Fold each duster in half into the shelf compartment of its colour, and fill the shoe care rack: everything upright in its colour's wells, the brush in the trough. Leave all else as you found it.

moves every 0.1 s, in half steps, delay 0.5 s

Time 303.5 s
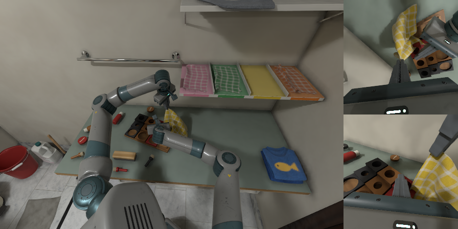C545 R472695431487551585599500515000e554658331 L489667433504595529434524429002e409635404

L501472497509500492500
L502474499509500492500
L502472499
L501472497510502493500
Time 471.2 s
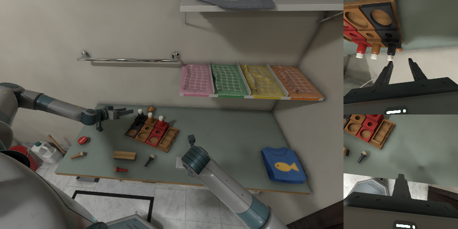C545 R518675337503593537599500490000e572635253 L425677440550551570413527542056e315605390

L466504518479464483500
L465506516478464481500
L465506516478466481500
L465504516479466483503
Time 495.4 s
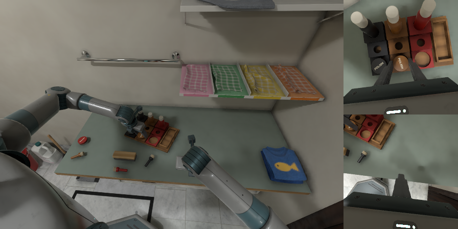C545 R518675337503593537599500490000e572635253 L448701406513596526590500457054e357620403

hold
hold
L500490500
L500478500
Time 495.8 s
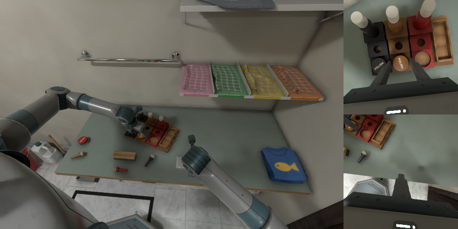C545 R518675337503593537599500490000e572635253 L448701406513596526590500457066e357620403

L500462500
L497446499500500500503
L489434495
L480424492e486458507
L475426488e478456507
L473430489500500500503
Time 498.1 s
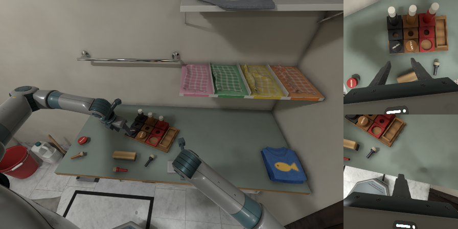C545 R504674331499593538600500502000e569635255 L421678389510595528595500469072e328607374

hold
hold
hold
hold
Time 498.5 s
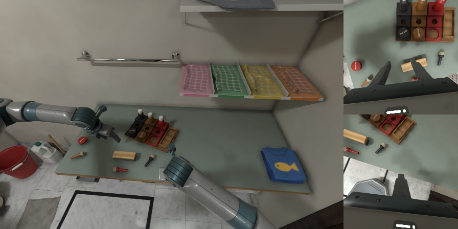C545 R500675330497593537600500507000e568635256 L414678383508596528596500473072e324608367

hold
hold
hold
L488498500500502500500
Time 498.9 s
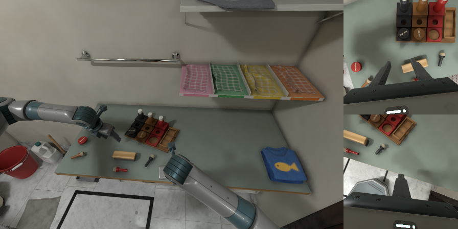C545 R500674329497593537600500507000e568635256 L413678383508596528596500473072e324607367

L476500507500504500505
L455504515498506501500
L435508521498508501504
L417510526498510501500
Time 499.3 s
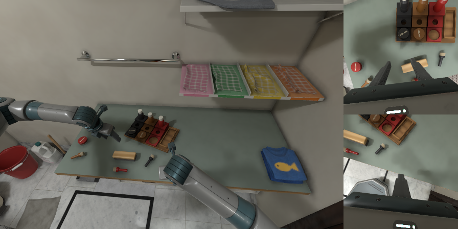C545 R500675330497593537600500507000e568635256 L413678383508596528596500473072e324607367

L403510528498512501500
L397510529498514501500
L397510529498514501504e415480448
L396510530497514499500
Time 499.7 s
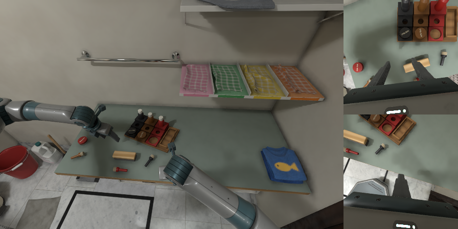C545 R500675329497593537600500507000e568635256 L409679385508596528596500471077e317607364

L394510529498514501500
L392508528498514501500
L393510527497514502503
L396514528497514502500
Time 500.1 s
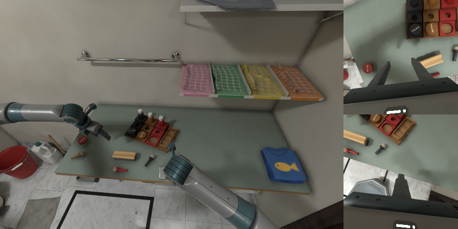C545 R500675329497593537600500507000e568635256 L393681390510596526593500464076e302605355

L402520526498512501500
L413532521498508501500
L429540516
L451542509
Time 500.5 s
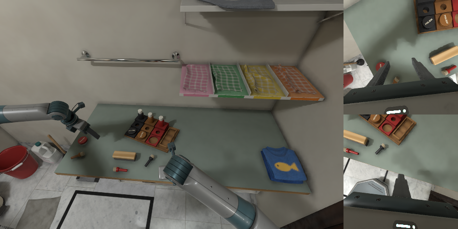C545 R500675329497593537600500507000e568635256 L374683395511597523590500456083e289602345

L467534505
L484520501
hold
hold
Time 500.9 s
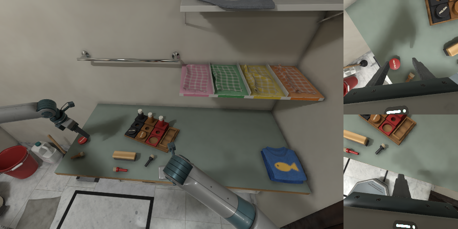C545 R500675329497593537600500507000e568635256 L358687399513597521587499450083e282601338

hold
hold
hold
hold
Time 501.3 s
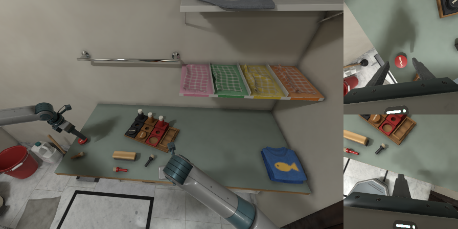C545 R500675330497593537600500507000e568635256 L352693401512597520587500450083e281602336

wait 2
L502504499
L502512499502502499503e507502507
L503524498502502499503e508502509
L504534499500502500495
L504540499
L502542499
L502534499502500499505
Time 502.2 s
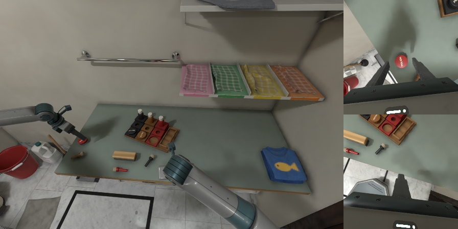C545 R500675330497593537600500507000e568635256 L352694401512597521587500450085e281602337

L501524497
L501512497
hold
hold
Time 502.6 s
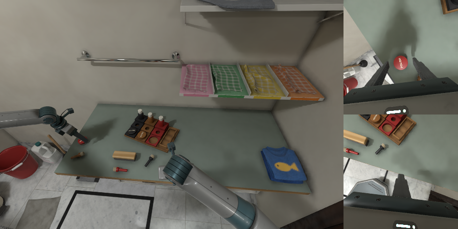C545 R500675330497593537600500507000e568635256 L353701401513597520586500449084e283604338

hold
hold
hold
L501498497501500502460
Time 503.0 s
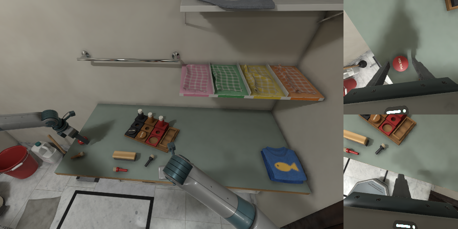C545 R500675329497593537600500507000e568635256 L353704401513597521586499449081e283605338

L501498497501500502460
L502498499500500500460
L502498499500500500490
L502498499500500500490
L501498497500500500490
hold
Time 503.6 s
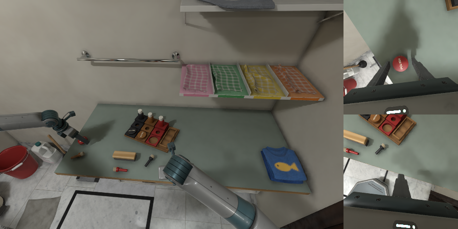C545 R500675330497593537600500507000e568635256 L353704401513597521586500449054e283605339

hold
hold
hold
L501488497
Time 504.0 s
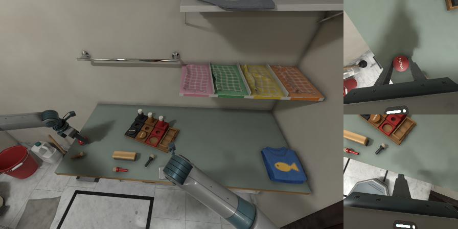C545 R500675330497593537600500507000e568635256 L353704401513597521586500449054e283605339

L502476499
L509458499
L517446496
L537444495
L558450493500498500500
L578462492500496500500
L591472493500494500500
L594480491500494500500e557508554
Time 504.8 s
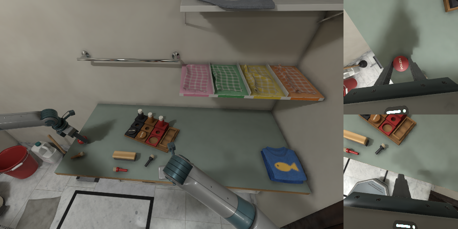C545 R500675330497593537600500507000e568635256 L354700401513597521586500449054e282603338

L598482488500494500500
L598480488
L598478488500496500500
L598478488500496500500
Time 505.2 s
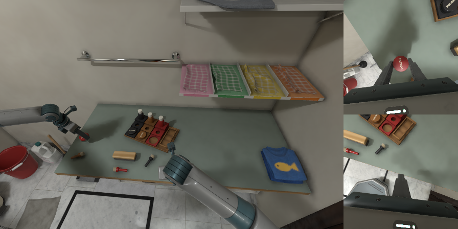C545 R500675329497593537600500507000e568635256 L364693400512597521587500450054e287604343

L598480488500496500500
L598484488500496500500e581508550
L596486489502496499500e584504548
L597490491
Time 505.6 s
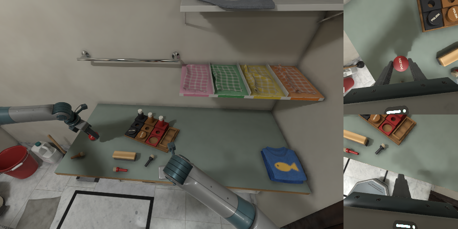C545 R500675330497593537600500507000e568635256 L380690399512597522588500453054e298605353

L599492494
L600496496
L602496495
L602498495
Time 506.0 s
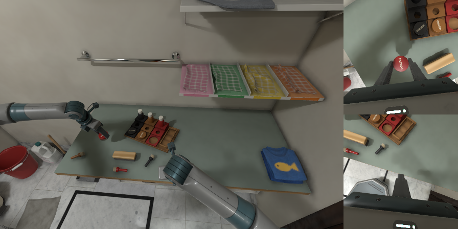C545 R500675329497593537600500507000e568635256 L397687397511597522590500456054e311607361

L602498495
L602498495e602506524
L602496495
L599496494
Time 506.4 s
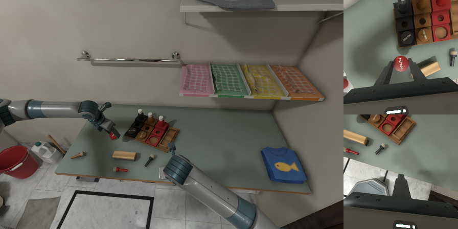C545 R500675329497593537600500507000e568635256 L414686396511597522590500456054e326609368

L598496493
L596500497
L594504501
L591512507
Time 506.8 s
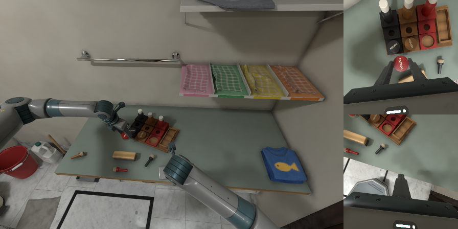C545 R500675329497593537600500507000e568635256 L432686396511597522590500456054e343610372

L588520509e595512495
L573530509
L553536508
L531536504
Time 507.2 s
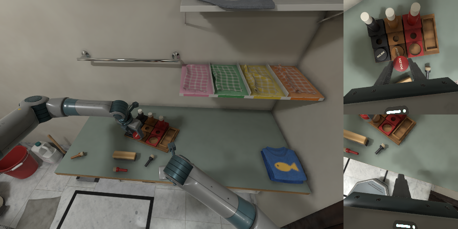C545 R500675329497593537600500507000e568635256 L449686396511597522590500456054e360612374

L516530502
L504518499
hold
L497500499
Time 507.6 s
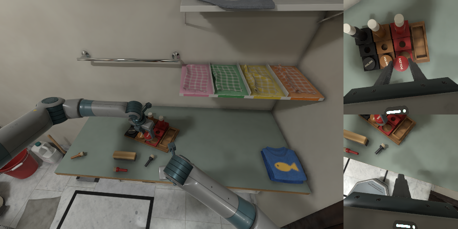C545 R500675329497593537600500507000e568635256 L464691397511597522590500456054e374614372

hold
hold
hold
hold
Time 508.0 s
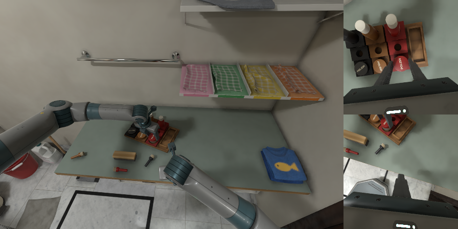C545 R500675329497593537600500507000e568635256 L467696398511597522590500456054e376617372

L494498499
hold
hold
L497498499
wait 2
L497498499
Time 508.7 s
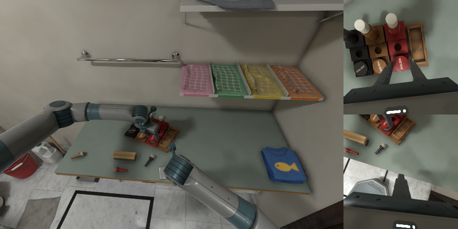C545 R500675329497593537600500507000e568635256 L467696398511597522590500456054e376617372

hold
L497500502
L498504501
L497506499
L498508497
L496508498
L496508498
L497508499
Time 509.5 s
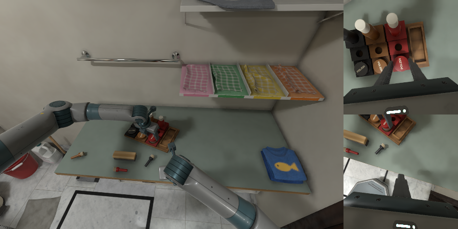C545 R500675329497593537600500507000e568635256 L466696398511597522590500456054e376617371

L497508499
L499508498
L497508499
L497506499
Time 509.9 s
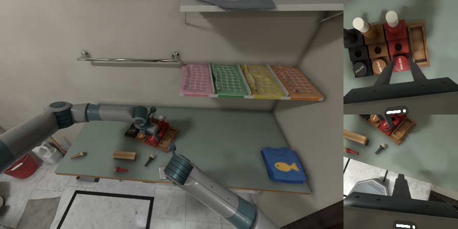C545 R500675329497593537600500507000e568635256 L466698398511597522590500456054e376618371

hold
hold
hold
L499498498500500500514
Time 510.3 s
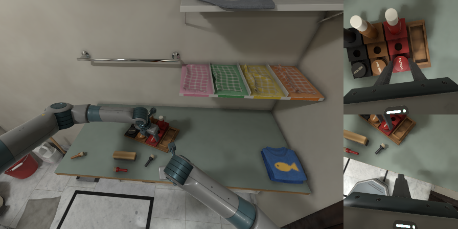C545 R500675329497593537600500507000e568635256 L466700398511597522590500456054e376619371

L499498498500500500512
hold
hold
hold
hold
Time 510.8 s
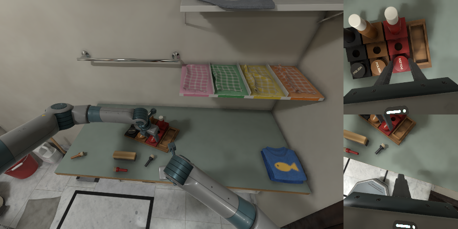C545 R500675329497593537600500507000e568635256 L466701398511597522590500456054e376620371

L496488498
L495474496
L493454497
L488442496e491464511
L475436495500502500500
L460440493502508499497
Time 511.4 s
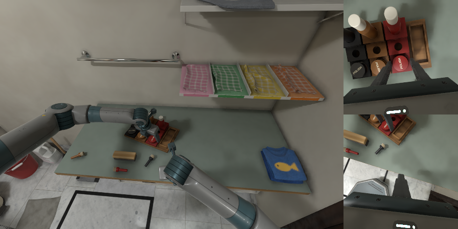C545 R500675329497593537600500507000e568635256 L466701398511597522590500456066e376620371

L439454487501514497507
L422470484502518496500
L409482478502520496500
L403490476504522495496
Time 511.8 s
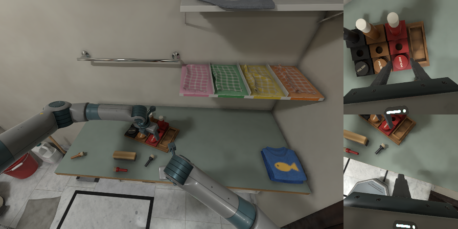C545 R500675329497593537600500507000e568635256 L465693398511597523590500456066e373614372

L400494475504524495500
L400496475502524496500e384490483
L399498473502524496500
L397498474502522496497
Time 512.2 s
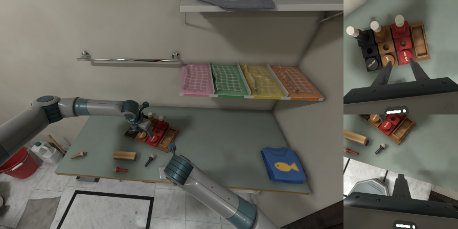C545 R500675329497593537600500507000e568635256 L455686396514596523586499449063e359611374

L394498474504522495507
L395498476504522495500
L396498473505522497500
L398500472503524498496
